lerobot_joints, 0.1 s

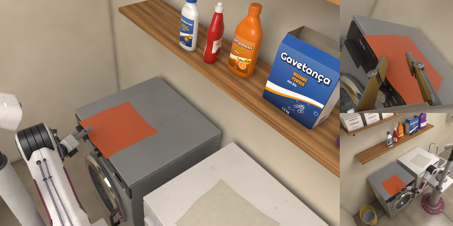R joints -86 47 109 62 -59 -71, 272 627 65, 79 52 -31, 55 -41 73, 45. Camera 10 -355 1117, 45 56 -69, 80 -60 4
{"j1.pos": -86.2, "j2.pos": 47.3, "j3.pos": 109.4, "j4.pos": 61.9, "j5.pos": -59.1, "j6.pos": -71.4, "grip.pos": 31}

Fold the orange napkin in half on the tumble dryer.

{"j1.pos": -85.4, "j2.pos": 48.6, "j3.pos": 114.2, "j4.pos": 50.2, "j5.pos": -63.4, "j6.pos": -71.4, "grip.pos": 31}
